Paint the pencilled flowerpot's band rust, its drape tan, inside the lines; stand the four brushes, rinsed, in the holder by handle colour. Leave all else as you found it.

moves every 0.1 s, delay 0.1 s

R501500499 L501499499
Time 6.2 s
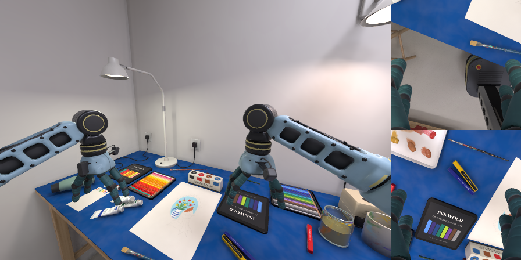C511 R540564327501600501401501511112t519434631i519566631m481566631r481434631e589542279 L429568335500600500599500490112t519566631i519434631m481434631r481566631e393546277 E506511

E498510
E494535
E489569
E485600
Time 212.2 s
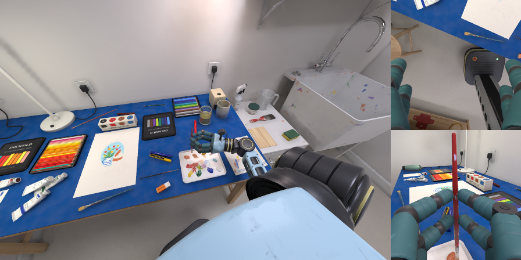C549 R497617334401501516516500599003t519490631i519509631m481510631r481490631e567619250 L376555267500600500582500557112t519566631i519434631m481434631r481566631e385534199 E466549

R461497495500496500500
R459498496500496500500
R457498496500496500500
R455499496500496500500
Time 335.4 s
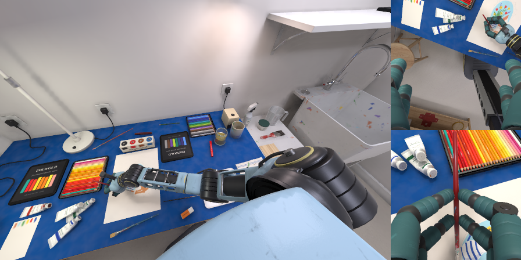C548 R401659303427568504505500600002t519491631i519510631m481511631r481491631e517610288 L375551270501600500582500557112t519566631i519434631m481434631r481566631e385530203 E466549

hold
hold
hold
hold
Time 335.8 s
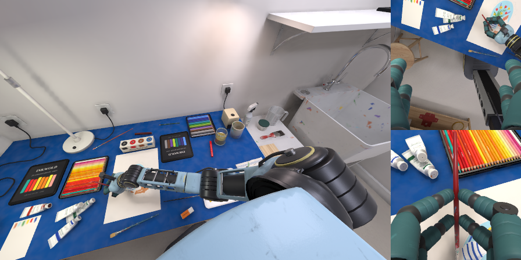C548 R401659302427568504505500600002t519491631i519510631m481511631r481491631e517610288 L375551270501600500582500557112t519566631i519434631m481434631r481566631e385530203 E466549

hold
hold
R502498500
hold
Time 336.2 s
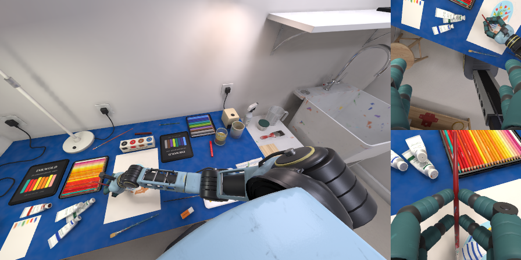C548 R401659302427568504505501600002t519491631i519510631m481511631r481491631e517610288 L375551270501600500582500557112t519566631i519434631m481434631r481566631e385530203 E466549

hold
hold
hold
R502497499
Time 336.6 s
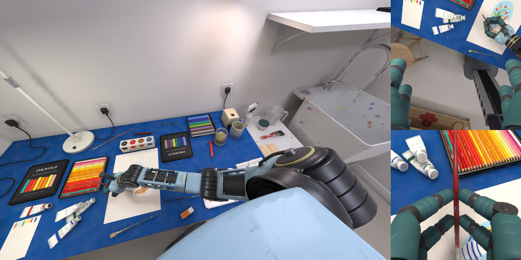C548 R401659302427568504505501600002t519491631i519510631m481511631r481491631e517610288 L375551270501600500582500557112t519566631i519434631m481434631r481566631e385530203 E466549

R502495499
R502493500
R502493500
R501493500
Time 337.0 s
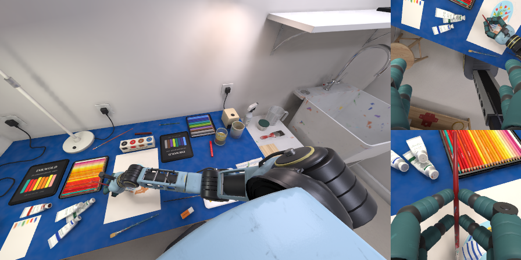C548 R402658302427568504505501600002t519491631i519510631m481511631r481491631e518610288 L375551270501600500582500557112t519566631i519434631m481434631r481566631e385530203 E466549

R501494500
hold
hold
hold
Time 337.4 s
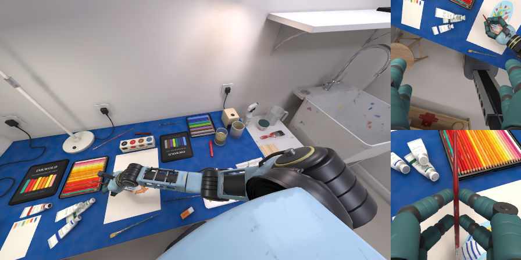C548 R401656302427568504505501600002t519491631i519510631m481511631r481491631e518610288 L375551270501600500582500557112t519566631i519434631m481434631r481566631e385530203 E466549

R502499499
hold
hold
hold
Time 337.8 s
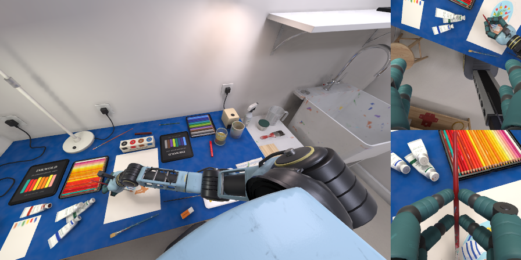C548 R402656302427568504505501600002t519491631i519510631m481511631r481491631e518610288 L375551270501600500582500557112t519566631i519434631m481434631r481566631e385530203 E466549

R502499500
R504499500 B501502500
R507499501e505502504 B502505500
R510500501 B504508500
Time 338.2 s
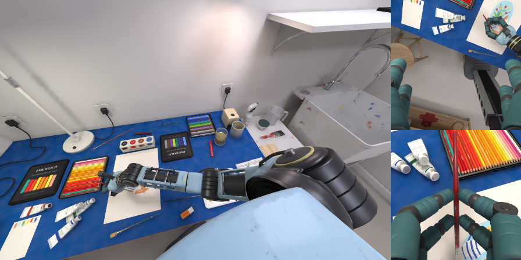C548 R402656302427568504505501600002t519491631i519510631m481511631r481491631e518611288 L375551270500600500582500557112t519566631i519434631m481434631r481566631e384530202 E466549

R512500501 B505510500
R514500501 B505511500
R517499502 B505513500
R519499502 B506514500
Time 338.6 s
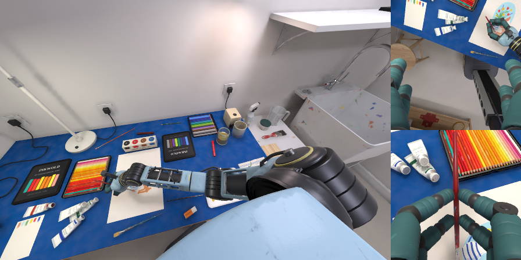C549 R403657301427568504506501600002t519491631i519510631m481511631r481491631e519614286 L371552268501600500582499557112t519566631i519434631m481434631r481566631e380531200 E466549

R520499502 B507514500
R519500502 B507514500
R518499503 B506514500
R518500502 B506513500
